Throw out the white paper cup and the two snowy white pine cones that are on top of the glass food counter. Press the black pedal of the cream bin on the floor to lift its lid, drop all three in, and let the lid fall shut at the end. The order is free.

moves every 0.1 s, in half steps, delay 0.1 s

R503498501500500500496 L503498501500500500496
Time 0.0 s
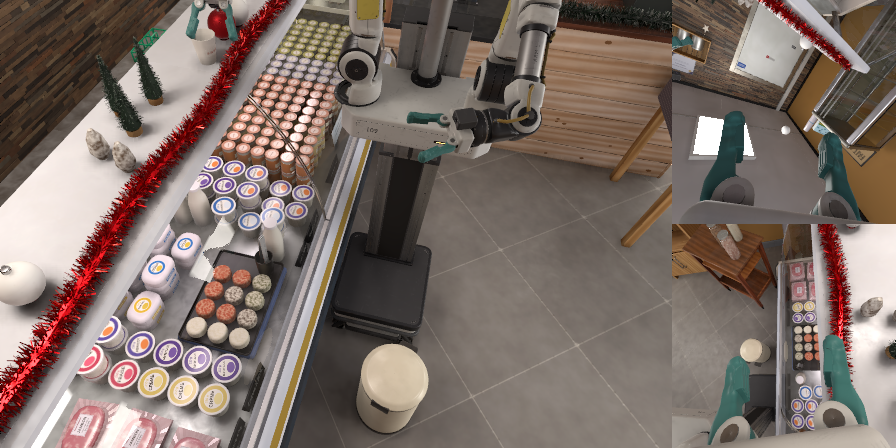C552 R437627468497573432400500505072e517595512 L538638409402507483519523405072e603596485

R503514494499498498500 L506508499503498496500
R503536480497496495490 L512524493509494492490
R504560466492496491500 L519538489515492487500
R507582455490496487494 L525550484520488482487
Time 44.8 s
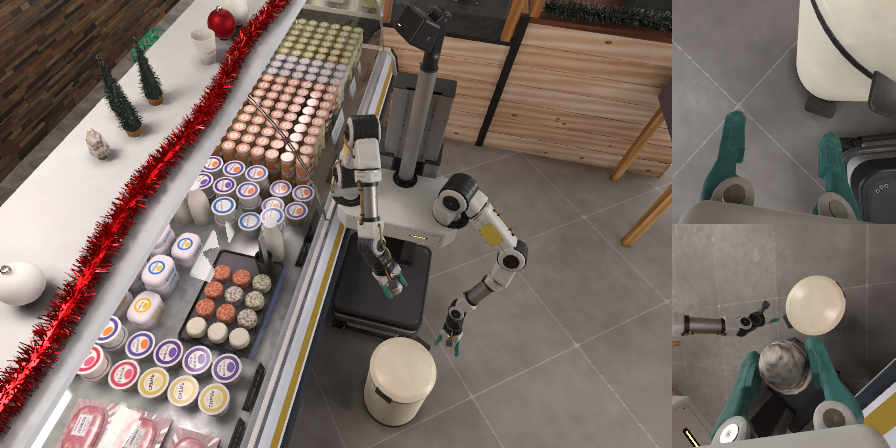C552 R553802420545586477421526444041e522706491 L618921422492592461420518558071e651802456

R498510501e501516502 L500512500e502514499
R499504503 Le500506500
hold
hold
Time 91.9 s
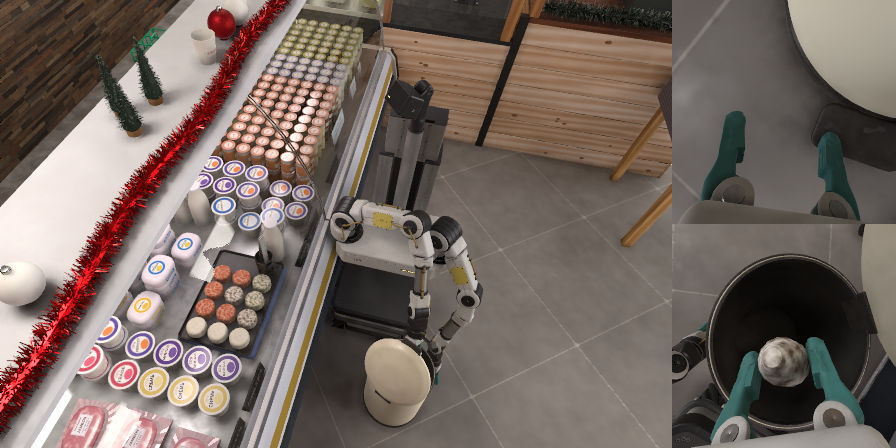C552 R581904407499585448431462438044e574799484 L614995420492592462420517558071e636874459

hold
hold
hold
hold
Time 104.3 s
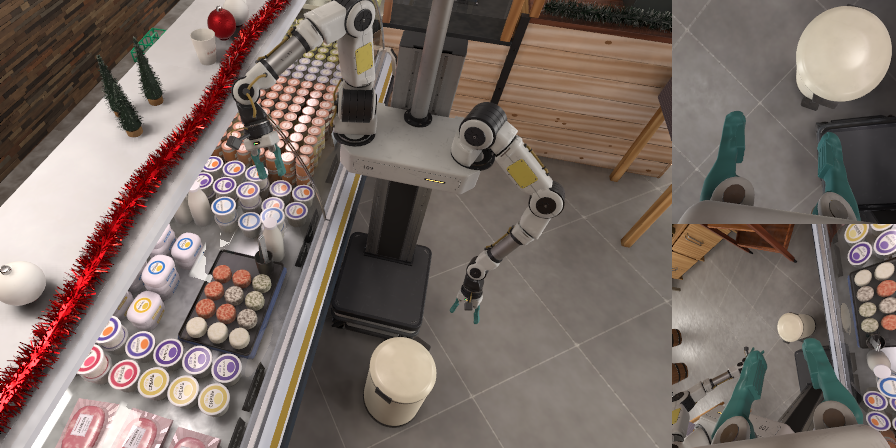C552 R463698443528580447411542516037e511632511 L618851423494592461420519557071e652732456

R423456567498524501500
R425454570498524501500
R428454575500526500500
R431456578501526502500
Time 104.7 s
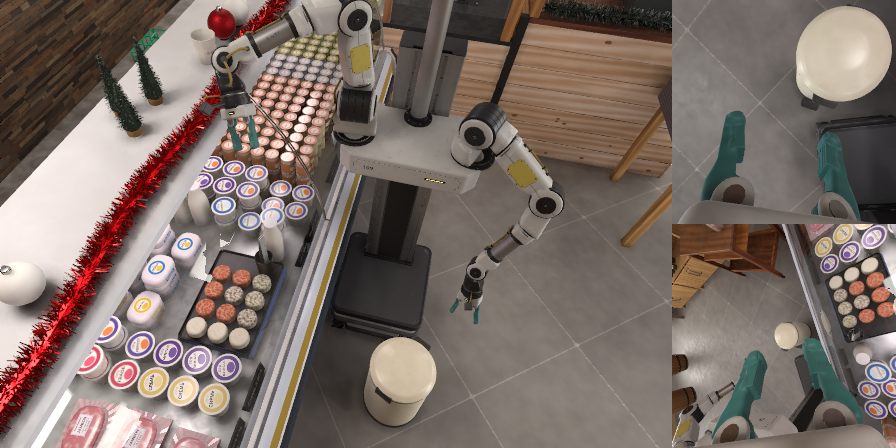C552 R447689457518579442415542531037e510632512 L618851423494592461420519557071e652732456

R435456580502528503500
R439458583502528503500
R442460588503530505500
R444462591503532505500e493502488
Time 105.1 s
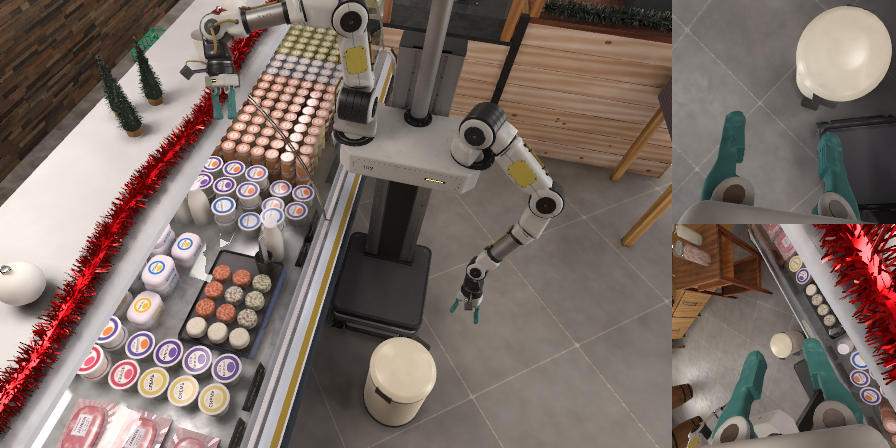C552 R433680474504580440422540548037e509632512 L618851423494592461420519557071e652732456

R450464595506534506500e492502486
R453466595508536507500
R457468595508536507500
R462472595510536506500
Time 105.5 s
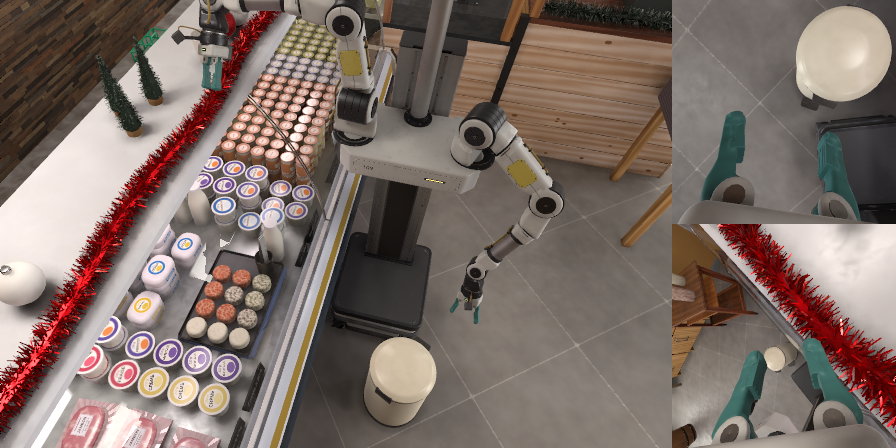C552 R423673494486582445436535568037e507632509 L618850423494592461420519557071e652732456

R466474590511536508500
R471476587513538507500
R476478584513536507500
R479480581515536506500
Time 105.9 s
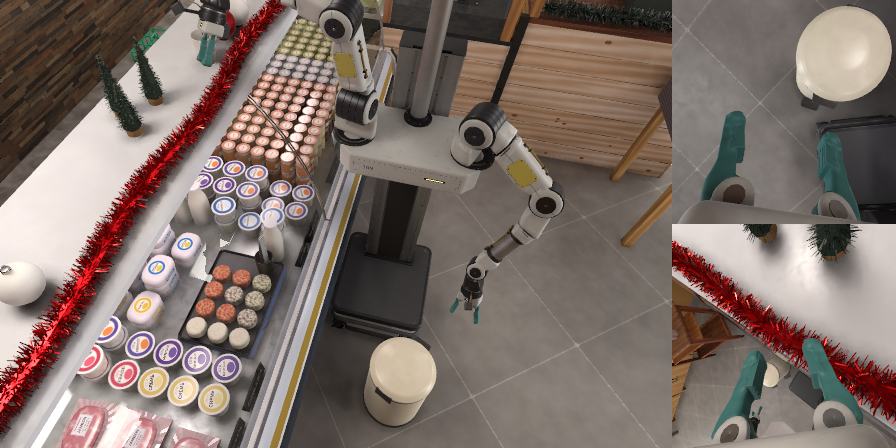C552 R417668511472585455452528583037e505633507 L618850423494592461420519557071e652732456

R481484577516536507500
R484486573516536507500
R486486570516534505500
R489488566516534505500
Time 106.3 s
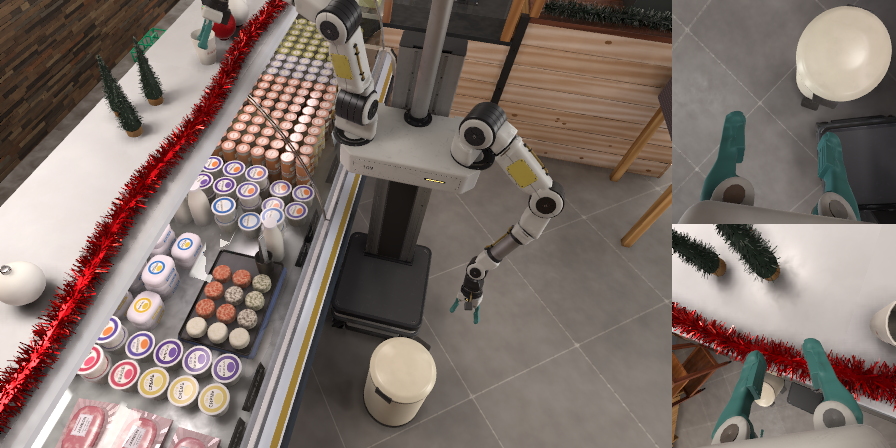C552 R413664529458587476478516596037e503633506 L618850423494592461420519557071e652732456

R490492560517534506500
R490496556517534506500
R492500551518536504500e474516457
R493506545518536504500e470522450
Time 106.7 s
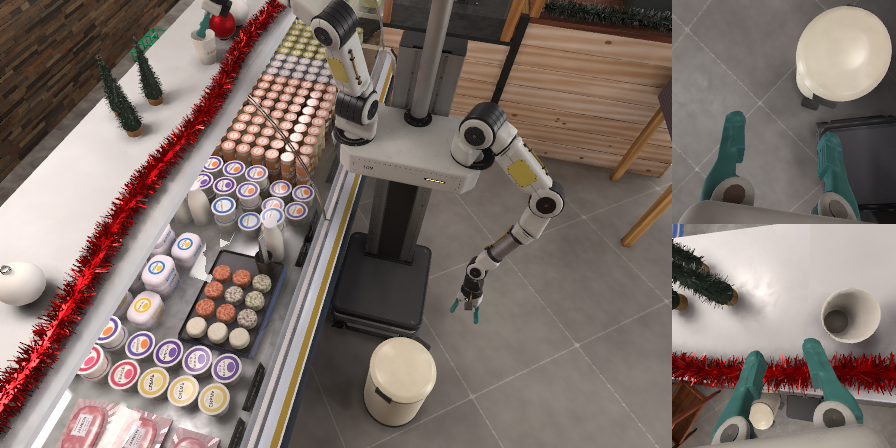C552 R411663542451587497502504600037e501635502 L618850423494592461420519557071e652732456

R491510533518530504500
R493510525515524503500
R496510518513520502500
R497508515510514501500
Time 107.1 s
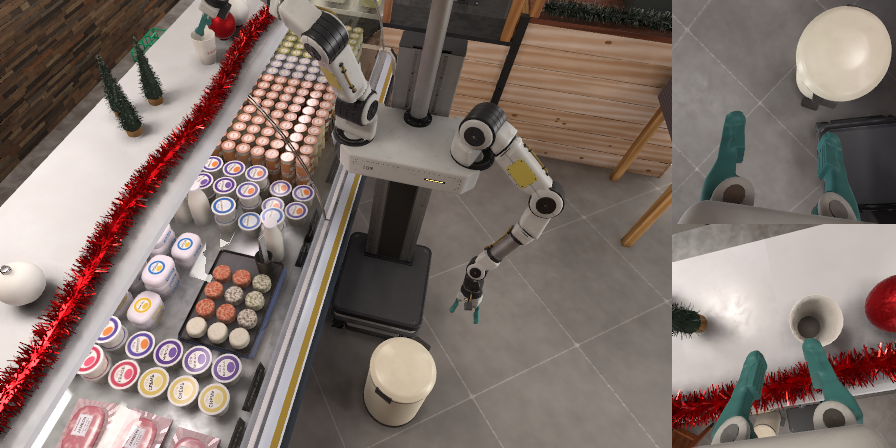C552 R410665549451586517522493597037e496638494 L618850423494592461420519557071e652732456

R498504508505508502500
hold
hold
hold
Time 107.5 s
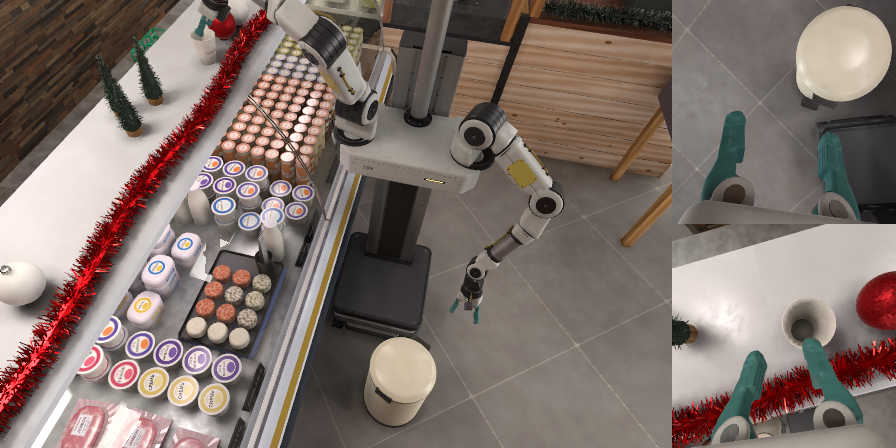C552 R409666550451585522527490596037e494640491 L618850423494592461420519557071e652732456

hold
hold
R503500501
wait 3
R491522508
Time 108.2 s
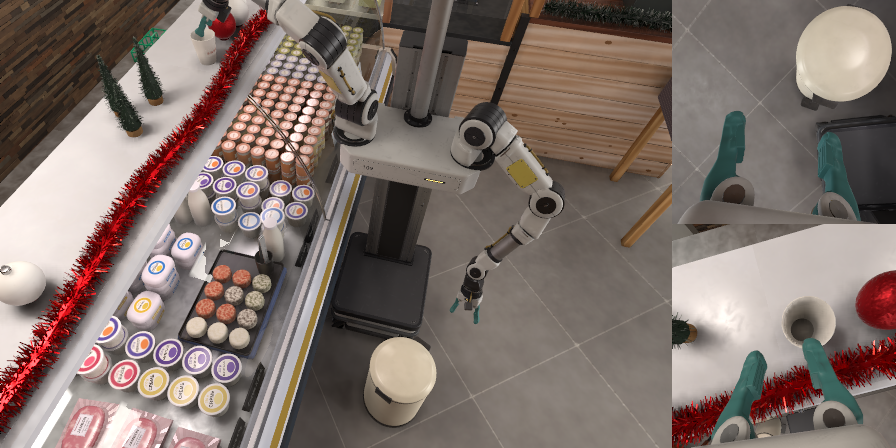C552 R409666550451585522527490596037e494640491 L618850423494592461420519557071e652732456

R480546514
R474556515
R474554515
R477544513
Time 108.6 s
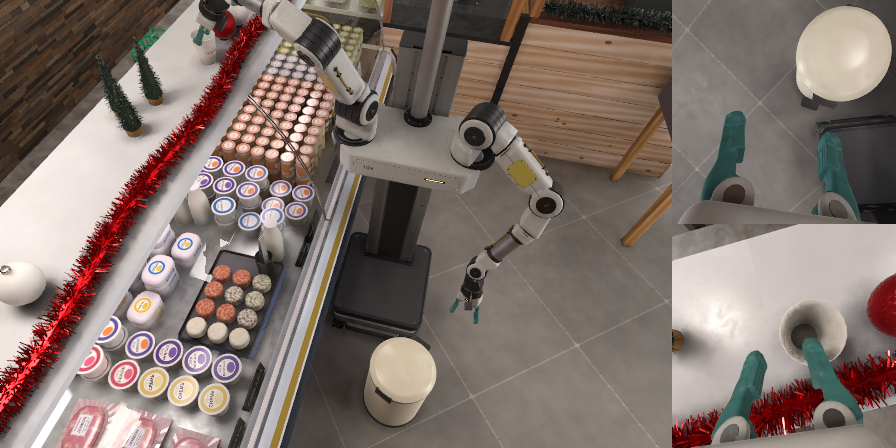C552 R406674552452585522527490596037e491641492 L618850423494592461420519557071e652732456

R483534510
R486524508
R490518506
R496510505
